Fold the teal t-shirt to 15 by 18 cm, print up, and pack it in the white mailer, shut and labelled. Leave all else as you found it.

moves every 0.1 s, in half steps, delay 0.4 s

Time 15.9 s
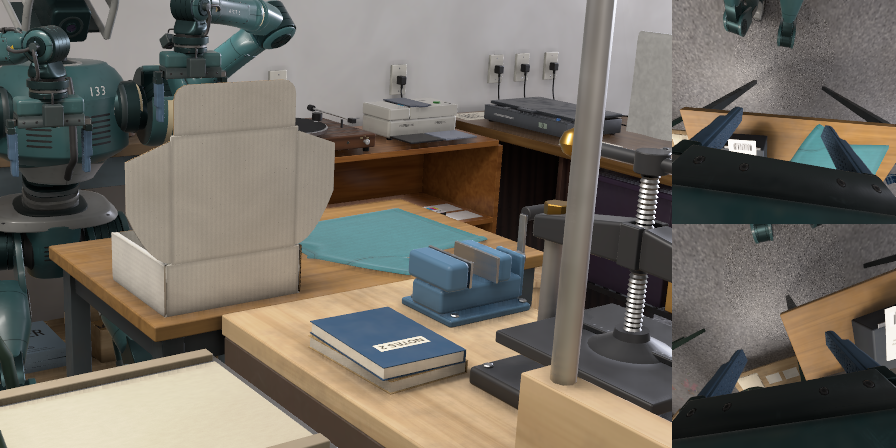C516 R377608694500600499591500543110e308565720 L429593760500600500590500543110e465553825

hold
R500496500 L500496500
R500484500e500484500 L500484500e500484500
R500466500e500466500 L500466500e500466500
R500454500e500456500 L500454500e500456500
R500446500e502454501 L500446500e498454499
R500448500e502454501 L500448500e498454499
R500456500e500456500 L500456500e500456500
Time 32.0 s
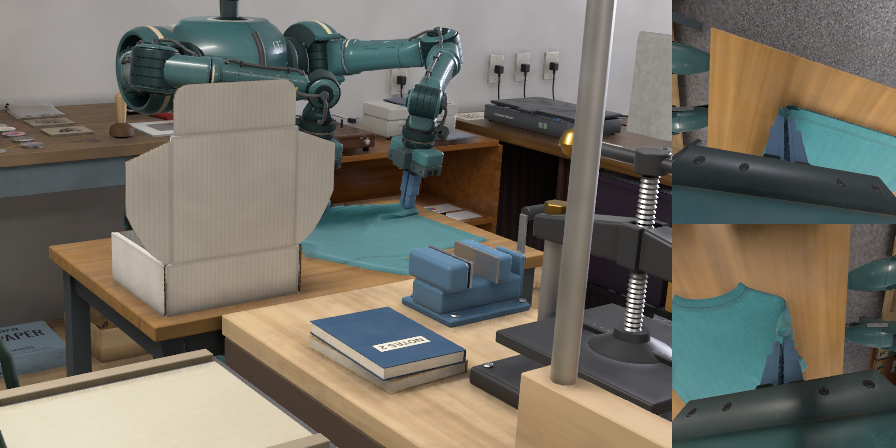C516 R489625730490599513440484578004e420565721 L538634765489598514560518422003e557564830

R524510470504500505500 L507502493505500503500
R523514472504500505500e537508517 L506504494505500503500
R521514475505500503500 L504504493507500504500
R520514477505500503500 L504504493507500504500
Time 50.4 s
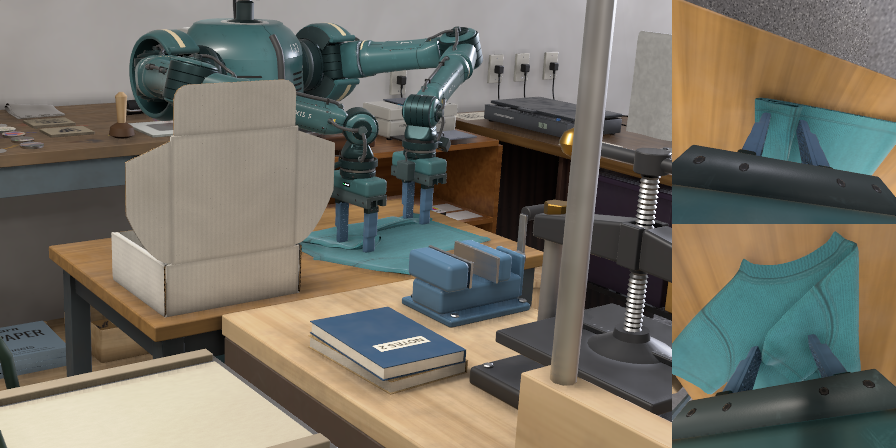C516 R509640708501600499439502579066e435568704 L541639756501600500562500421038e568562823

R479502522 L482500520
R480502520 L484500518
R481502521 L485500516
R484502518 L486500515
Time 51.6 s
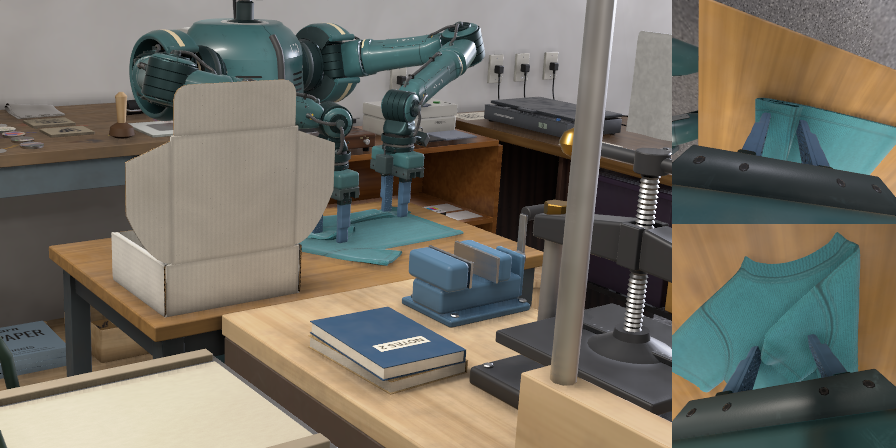C516 R499640721501600499439501579066e428567702 L532639766500600500562501421038e569560827

hold
R501486498 L501486498
R501470498 L501472498
R502464497 L502468497
R503472495500500500493e501480503 L505474496500500500497e496482502
R509480487 L512482489
R514486478500500500485 L516490482
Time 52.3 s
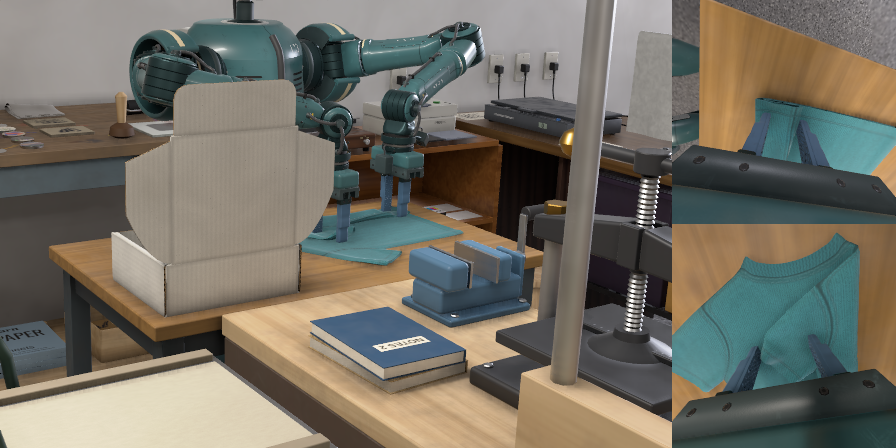C516 R499638721501600499439501579066e428565702 L532637766500600500562501421038e569559828

R523490465 L527494473
R532492451500500500492 L536494464501500498496
R537494443 L544496455
R540494438500500500493 L549498451
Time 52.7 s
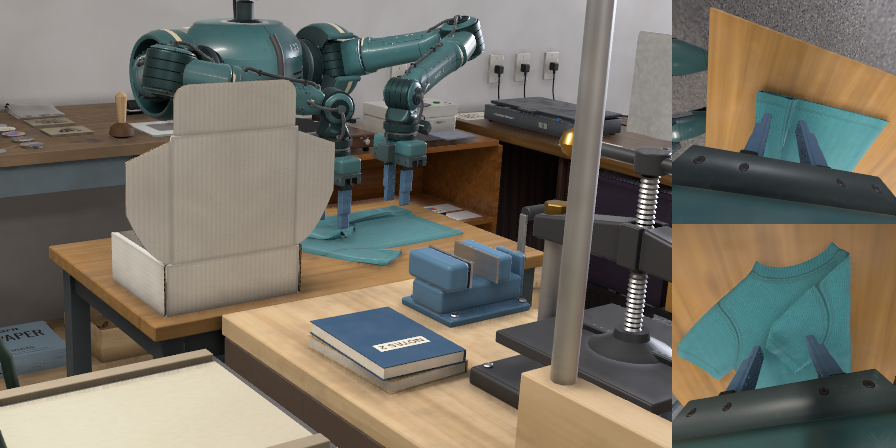C516 R500632719501600499439501579054e428563702 L533632764500600500562501421035e568557828

R544494436 L552498450e490506472
R544494436500500500492 L550498449498500499496
R540498442e542506516 L545498453
R534500451e540504516 L539502459
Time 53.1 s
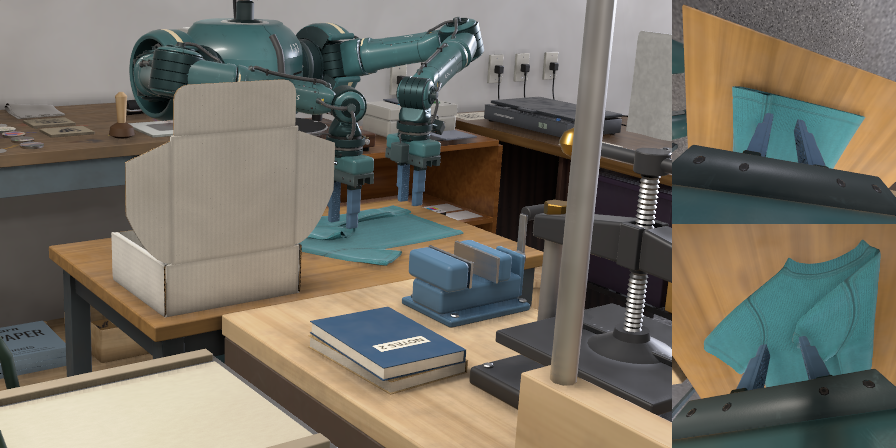C516 R507631708501600500439501579038e433564703 L541631756500600501562501421031e567559823

R529504459 L533506464
R525514466 L527514470
R523522472 L523522472
R520526477 L518526476
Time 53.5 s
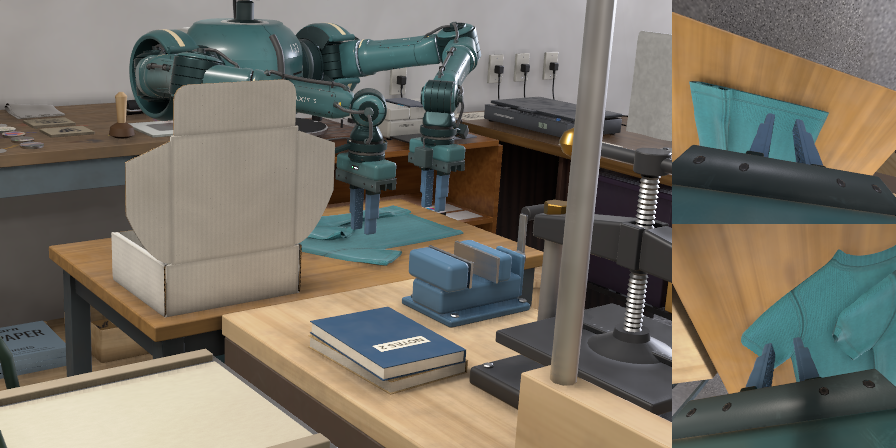C516 R515630695500600500439500579027e443566706 L551630745500600501561501421027e565561817

R513518487 L511518486
hold
R501500498
L500500500
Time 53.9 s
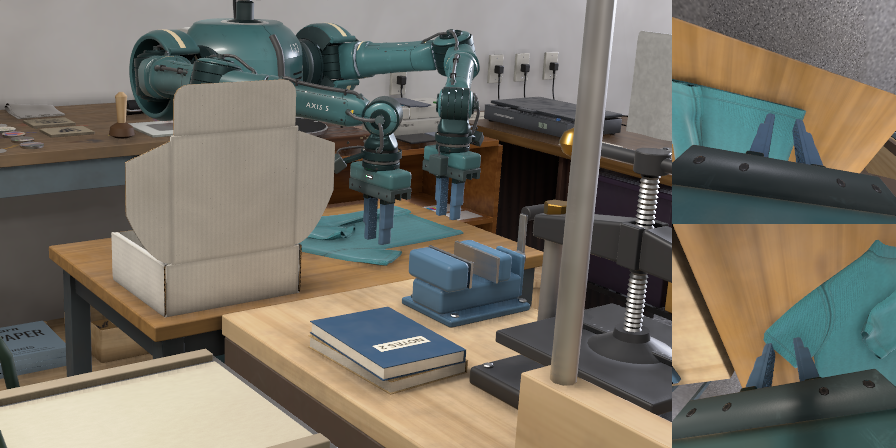C516 R520633688500600500439500579027e449570709 L557634739500600500561501421027e562565812

hold
L500502500
R497510501 L497508501
R494520501 L496516499
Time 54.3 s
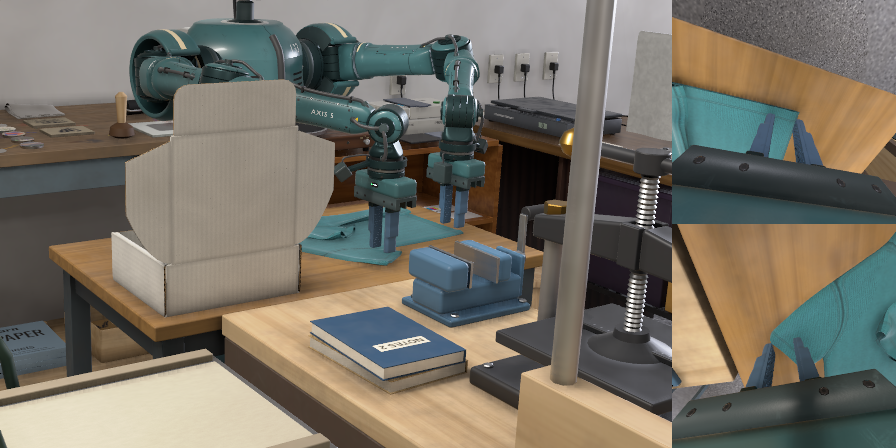C516 R521635687500600500439501579027e450571710 L557635738500600500561500421027e562566811

R493526500 L494522498
R493524500 L496520499
R497514501 L497512501
hold
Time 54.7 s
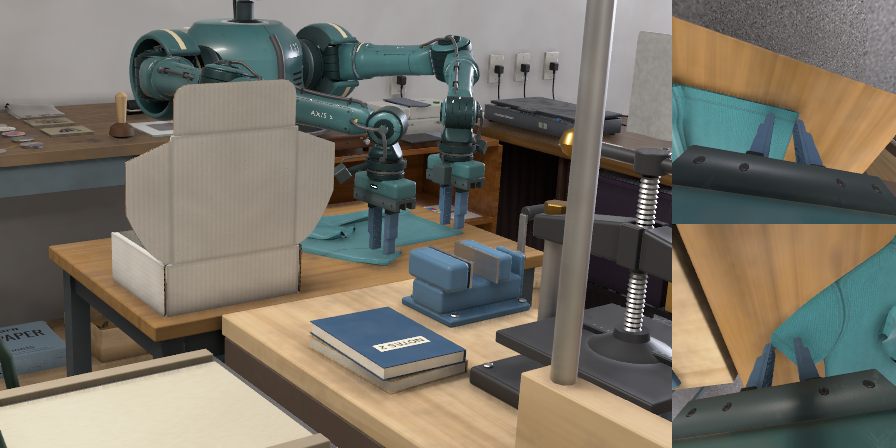C516 R521637687500600500439501579027e450572709 L557637737500600500561500421027e562567811

hold
hold
R500504500
hold
